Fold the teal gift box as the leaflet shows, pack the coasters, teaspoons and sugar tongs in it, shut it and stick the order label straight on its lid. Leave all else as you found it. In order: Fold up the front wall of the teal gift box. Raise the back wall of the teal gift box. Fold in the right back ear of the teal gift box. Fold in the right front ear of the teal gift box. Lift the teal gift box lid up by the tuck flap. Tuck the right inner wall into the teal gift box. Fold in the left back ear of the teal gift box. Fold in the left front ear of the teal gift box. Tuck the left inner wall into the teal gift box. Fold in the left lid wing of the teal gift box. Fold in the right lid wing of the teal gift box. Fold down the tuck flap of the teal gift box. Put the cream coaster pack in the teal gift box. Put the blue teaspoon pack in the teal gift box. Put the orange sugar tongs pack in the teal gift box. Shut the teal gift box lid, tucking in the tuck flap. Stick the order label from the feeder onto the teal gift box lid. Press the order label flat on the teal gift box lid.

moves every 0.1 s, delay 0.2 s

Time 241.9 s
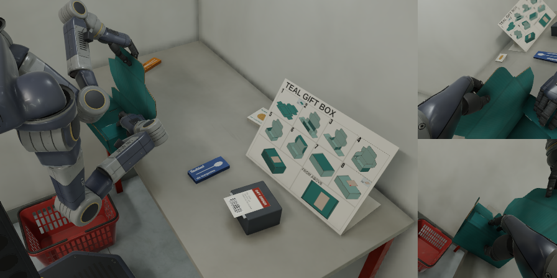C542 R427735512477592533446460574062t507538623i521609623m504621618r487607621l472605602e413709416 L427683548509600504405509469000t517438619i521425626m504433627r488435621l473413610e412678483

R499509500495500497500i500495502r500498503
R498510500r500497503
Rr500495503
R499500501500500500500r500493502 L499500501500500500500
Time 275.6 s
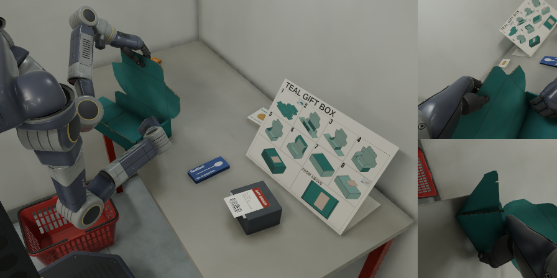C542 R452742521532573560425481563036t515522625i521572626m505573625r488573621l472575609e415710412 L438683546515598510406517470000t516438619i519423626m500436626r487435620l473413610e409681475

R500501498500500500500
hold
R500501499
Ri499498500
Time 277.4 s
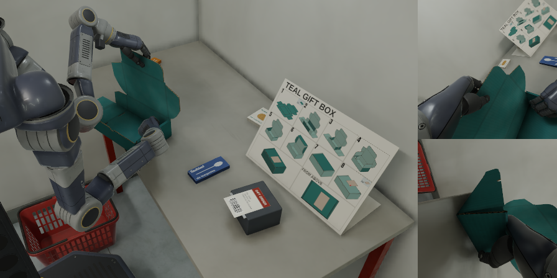C542 R452742521535572560425482564036t515522625i521572625m505573625r488573621l472575609e415710412 L438683545515598510406517471000t516438619i519423625m500436626r487435620l473413610e409681475

R501509499502499497500
hold
hold
R502510499
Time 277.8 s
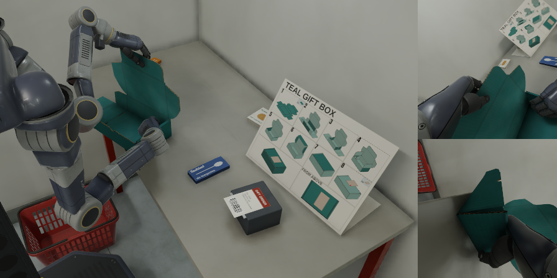C542 R452742521535572560425483564036t515522625i521572625m505573625r488573621l472575609e415710412 L438683545515598510406517471000t516438619i519423625m500436626r487435620l473413610e409681475

R502511499503500497500i500500499
R503512499503500496500
R503514498503500495500
R503515498
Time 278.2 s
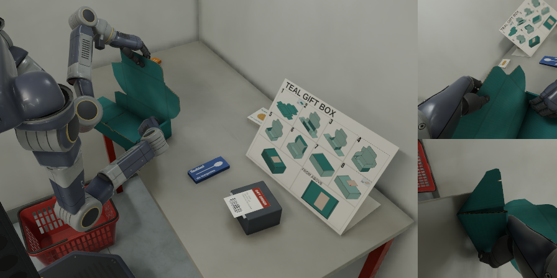C542 R452742522536571561425483564036t515522625i521573625m505573625r488573621l472575609e415710412 L438683545515598510406517471000t516438619i519423625m500436626r487435620l473413610e409681475

R502516498503499496500 L501504501
Ri500499501
hold
hold
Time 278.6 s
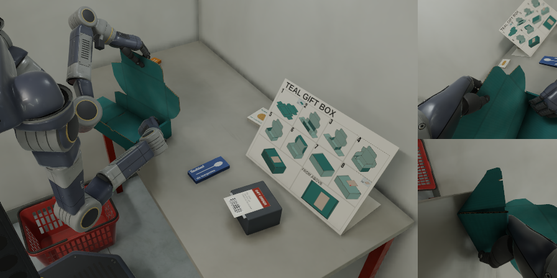C542 R453742521537571560426484565036t515522625i521573626m505573625r488573621l472575609e415710411 L438683545515598510406517471000t516438619i519423625m500436626r487435620l473413610e409681475

R503515498503499495500t500505500i500501500m499496501r500495500l500494500
R503515498502498494500
R503516498501498492500t500505500m500496500r500495500
R503516498500498491500t500503499i500496499m500499499r500497500l500498500
R503515497500498492500t501516495i500489498m500496498
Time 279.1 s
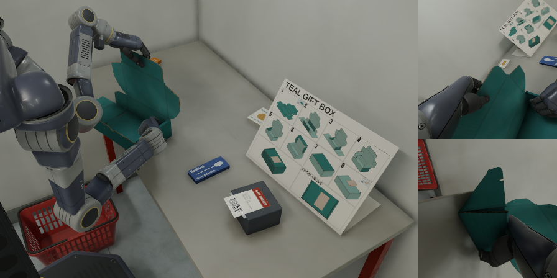C542 R453742521539571559425487565032t515526625i521574626m504570626r488569621l473570609e415710412 L438683545515598510406517471000t516438619i519423625m500436626r487435620l473413610e409681475

R503515498501498494500t503529489i499482496m500492497
R502515498502499495500t505535483i499478493m501489496
Rt504529486i499484495m501493498
Rt503526488m500494499r500497500l500496500
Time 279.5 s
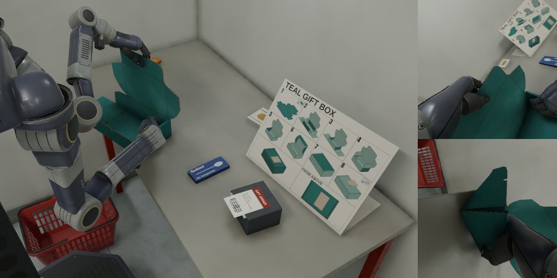C542 R454742521543571555425494566016t515535622i521565624m504565623r488566621l473569609e415710412 L438683545515598510406517471000t516438619i519423625m500436626r487435620l473413610e409681475

Rt503521492i500490498m500496500r500496500
Rt502516495i500493499m500497500
Rt501510497i500496499m500499500
Rt502512496
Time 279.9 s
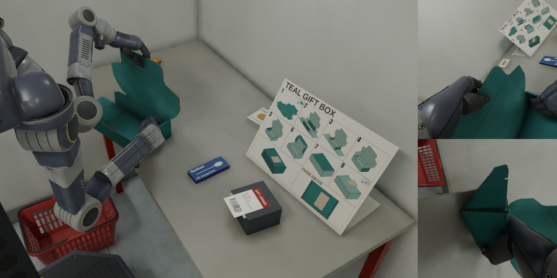C542 R454742521544571555426495567013t515535623i521563624m504563624r488563621l473565609e415710412 L438683545515598510406517470000t516438619i519423625m500436626r487435620l473413610e409681475

R502514499502497495500t503525489i500488496m500495498
R502514498501497493500t505536480i500482493m500492496
R502513498501497494500
Rt505536480i499480493m500490497r500498500l500497500
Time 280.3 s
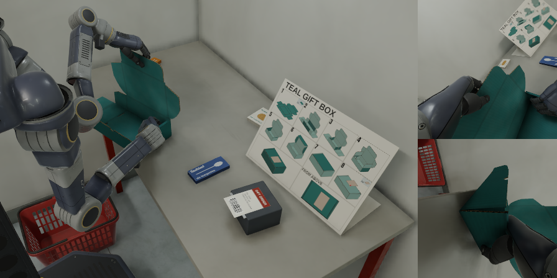C542 R454742520546571554425498566012t516536622i521564624m504563624r488563622l473565609e415710412 L438683545515598510406517470000t516438619i519423625m500436626r487435620l473413610e409681475

Rt505536480i499479492m501489497
Rr500494498
Rr500494498
hold
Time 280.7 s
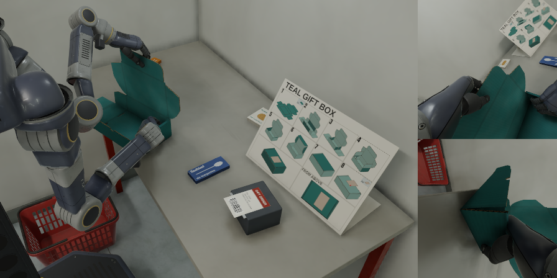C542 R454742521546571554425499566011t516537623i522563624m504562624r488561621l473562609e415710412 L438683545515598510406517470000t516438619i519423625m500436626r487435620l473413610e409681475

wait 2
R501513498
R501511498501498498500
R501509498
R500506498501499498500
R500504498
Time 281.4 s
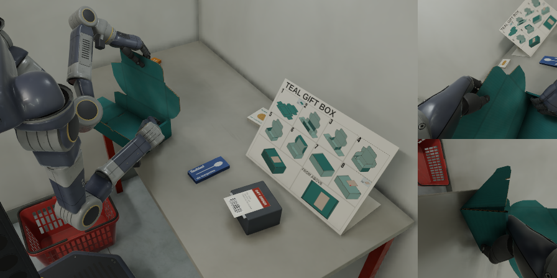C542 R454742520546571553424500565011t516537623i522563624m505562624r487561621l473562609e415710413 L438683546515598510406517470000t516438619i519423625m500436626r487435620l473413610e409681475

R500503498501499499500
hold
R500502498501499499500 L499503499
hold
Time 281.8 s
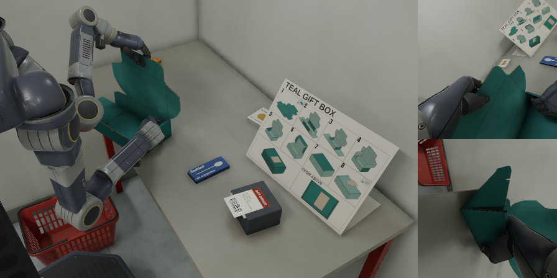C542 R454742520546571553424500565010t516537623i522563624m505562624r487561621l473562609e415710412 L438683546515598510406517470000t516438619i519423625m500436626r487435620l473413610e409681475

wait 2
R500502499502499501500
R500501498503499502500
R500500498503500502500
R499499499504499502500t504537479i498481493m500489496r501495498l500499500
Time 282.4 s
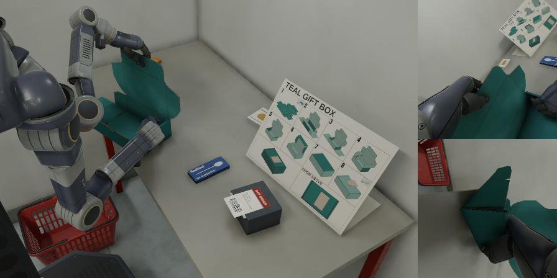C542 R454742520545571554424499565010t517537623i522562624m505562624r487560621l473562609e415710412 L438683546515598510406517470000t516438619i519423625m500436626r487435620l473413610e409681475

R498498500504499503500t504537478r501494498l500497500
hold
R498497501503499501500
Rt505538478i499486494
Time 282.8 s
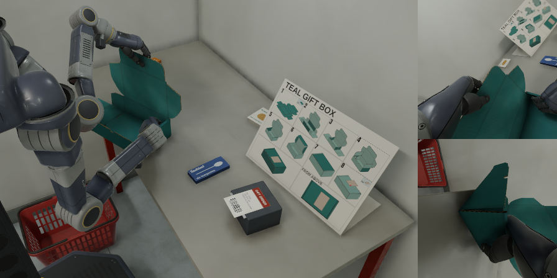C542 R454742520543572555424495565004t516539622i521556623m504558624r488560621l473561609e415710412 L438683546514598510406517470000t516438619i519422625m500436626r487435620l473413610e409681475

R499497500503499501500l500498499
hold
hold
R499498501
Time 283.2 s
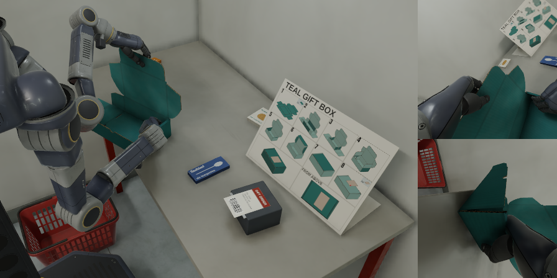C542 R454741520542572556424494565004t516538623i520556623m504558624r488560621l472561609e415710412 L438683546514598510406517470000t516438619i519422625m500436626r487435620l473413610e409681475

R499499501
R499501501502499499500
R499503501502499498500
R499506500502500498500
R499510500502500498500
R499512500502499497500
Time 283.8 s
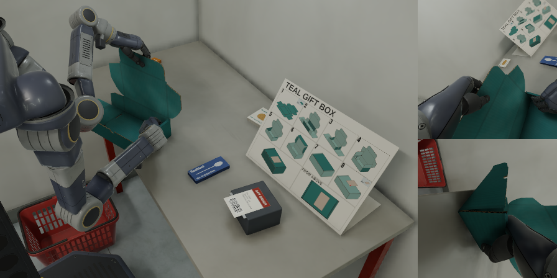C542 R454742520543571556424495565004t516538623i520556623m504558624r488559621l472560609e415710412 L438683546514598510406517470000t516438619i519422625m500436626r487435620l473413610e409681475

R500514501i500484493m500491496r500495498
R500515501
R500515500502499497500
hold
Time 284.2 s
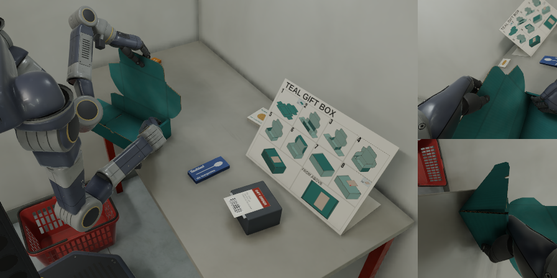C542 R454742520544571555424496565004t515539623i521556623m504558624r488559621l472560609e415710412 L438683545514598510406517470000t516438619i519422625m500436626r487435620l473413610e409681475

L502504501
hold
hold
hold
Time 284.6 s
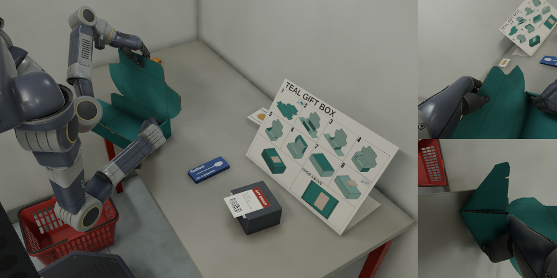C542 R454742520544571555424497565004t515539623i522556623m504558624r487559621l472560609e415710412 L438683545515598510406517470000t516438619i519422625m500436626r487435620l473413610e409681475

R500516500502499497500
R500517500502499496500
R501518500502499495500
R501520500502499494500
R501521500
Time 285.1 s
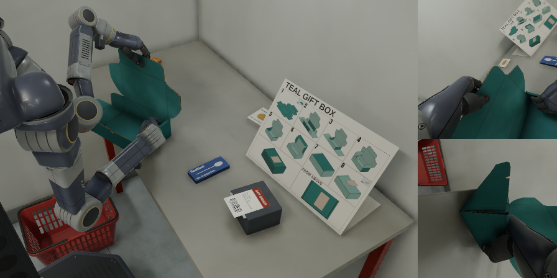C542 R454742520546570555424498565004t515539623i522556623m504558624r487559621l472560609e415710412 L438683545515598510406517470000t516438619i519422625m500436626r487435620l473413610e409681475

R501521500502498495500
R501522500503498495500 L502505501
hold
hold
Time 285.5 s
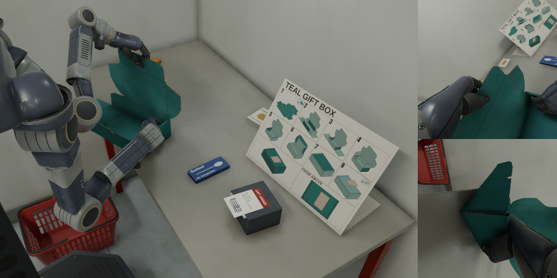C542 R454742520547570554424500566004t515539623i522556623m504558624r487559621l472559608e415710412 L438683545515598510406517470000t516438619i519422625m500436626r487435620l473413610e409681475

hold
R500517500502498496500 L502502501t497488493i501506500m503514494l500499500
R499513500502499497500 L501500500500500500500t501500500i500501500m500501500l500499500
R499510500503499498500 Lt500501500i500498500m500499500r500498500
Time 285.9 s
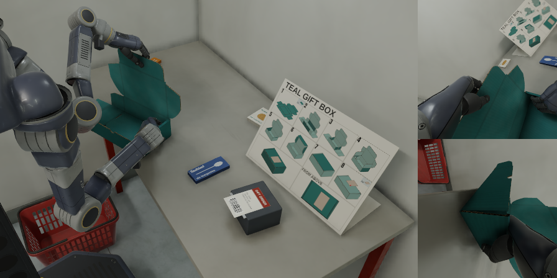C542 R454742520547570553425501566003t515539623i521556623m504558624r487559621l472559608e415710412 L437683545515598510406517470000t516438619i519422625m500436626r487435620l473413610e409681475

R499506500502499499500 L500500500t499502500i500497500m500497500r500497500l500498499
R499504500 Lt498504499i500496500m500496500r500495500l500496499
R499502500502500499500 Lt497517501i501492500m500493499r500492501l500493497
R501502499 L499499500t497537502i502483499m501488498r500485501l498484493
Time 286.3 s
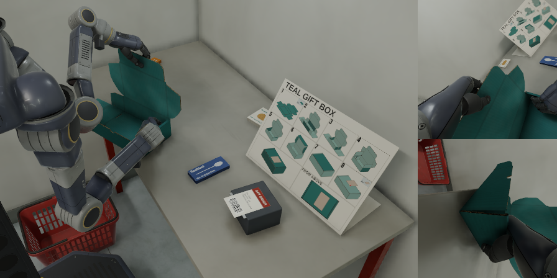C542 R454742520547571553424500566004t515539623i522557624m504558624r487559621l472559608e415710411 L438683545515598510406517470000t517441619i518419626m500433626r487432620l473413610e409682475

R503502497 L498497499t499542504i503477498m502485499r500479501l498479489
R506502494 L498496499t500543504i502474494m502479500r500482501l498474483
R509503492 L498496500t500529502m502482500r501480500l500482487
R512503490501499499500t505536478i498482491 L498496501t500517501i500492496m502490500r501489500l501492493
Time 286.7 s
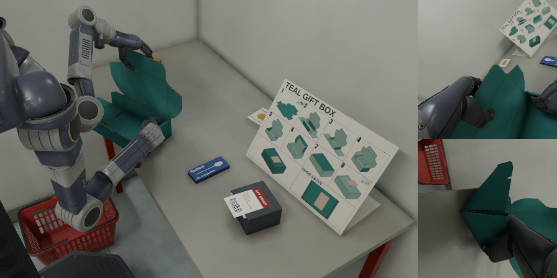C542 R456741520547570554425500566004t515539623i522557624m504558624r487559621l472559608e415710411 L437682545515598510406517470063t515483624i521394623m502416625r487410622l471393600e409681475

R515503488 L497495501m501497500r501496499
R517503487500499499500 L496493502r500504499l500501501
R518503486 L495492502r500505500l499501501
R518503485501499500500 L495492503i500501501l499502502
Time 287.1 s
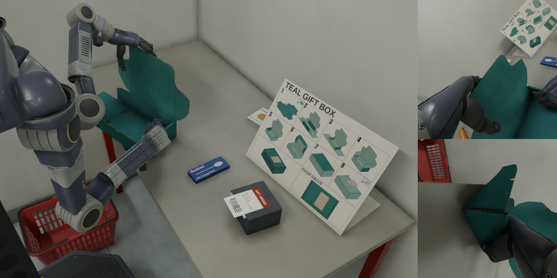C542 R461741516546570554424500565003t515540622i517558623m504558624r487557620l472559608e415710411 L436680546515598510406517470090t515500625i521386619m504405625r488402621l473387596e410680477

R519503484501499500500 L494491503l500504503
R520503485i503480491r500498500 L493492504l500506504
R520503485500499499500 L492493504i500501500l500506504
R519503485 L492494505l500505503
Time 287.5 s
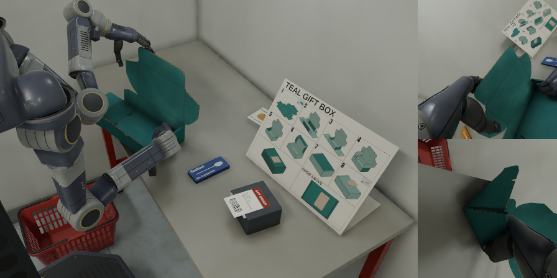C542 R469741510546570555423500564003t515540622i517558624m504558624r487557620l472559608e416710413 L434676548515598510406517470089t515500625i521386620m504406625r488405622l472391599e412677481

R518503486501499500500 L491494506l501506504
R516503487501499500500 L491494506l501506504
R515502489501499499500 L490494505i500502502l500504502e505493509
R513502490 L491495505i500504503l500505502
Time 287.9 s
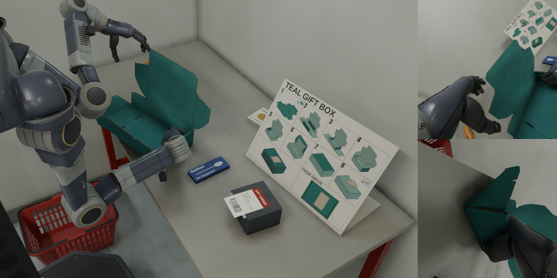C542 R477742505545570556422500563003t516540622i519558624m504558624r487557621l472559608e417709416 L431674550515598510406517470089t515501625i521387620m504406625r488405622l472398604e414675485

R511502491t503536479r501498499 L492496505i500506504l500504502
R508503492 L493497504i500507503
R505503494500499499500 L493497503i500507503
R503504496 L495497502i500506502
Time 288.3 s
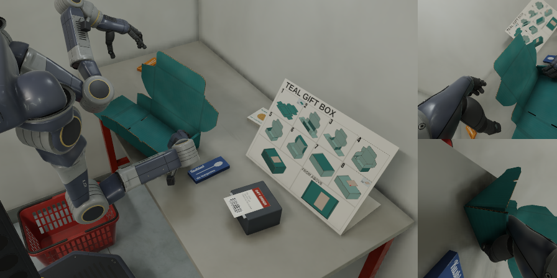C542 R482742502545570556422500562003t516540622i519558624m504558624r488556621l472559608e418709418 L427672553515598510406517470086t515501625i521393624m504406625r488405622l472403606e415673489

R501506497501499499500 L497498502i500505501
R499508498 L498499501i500506500
R499510498502499498500 L498500501i500506500e502496500
R499511498
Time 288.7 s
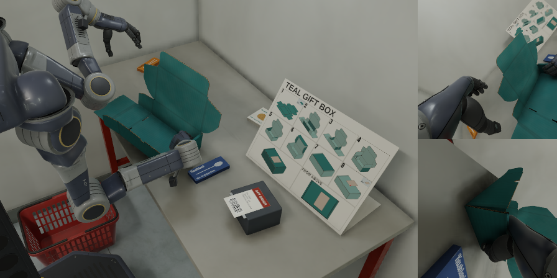C542 R482742502544570556421500562003t516540622i519558624m504557624r488556620l472559608e419709418 L426671554515598510406517470082t515501625i521402626m504406625r488405622l472404607e416672491

R499512498t505536478i501481492r500497499 L500500500
L500500500
hold
R499512497501499498500
